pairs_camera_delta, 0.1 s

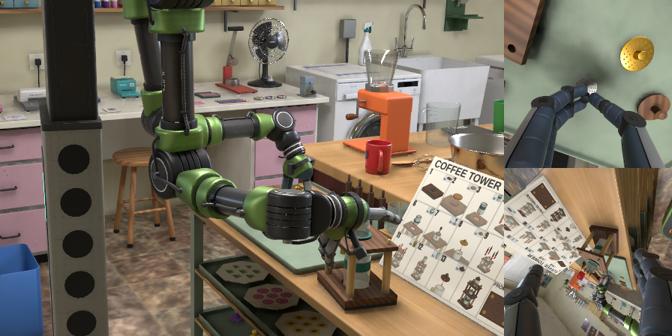R 204 133 1371, 38 42 82, -85 52 12, 126, tips 0 -75 146, 12 74 147, -12 74 147. L 125 109 2080, -3 96 27, 78 19 -59, 1, tips 0 9 146, 12 -9 147, -12 -9 147. Base. Camera 725, 2 -96 -27

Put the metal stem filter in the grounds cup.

R: position x=+0 y=+0 z=+0 | L: position x=+0 y=-2 z=-1 grip=-1 thumb thumb_x=+0 thumb_y=-4 thumb_z=-2 index index_x=+0 index_y=+5 index_z=-2 middle middle_x=+0 middle_y=+3 middle_z=-2
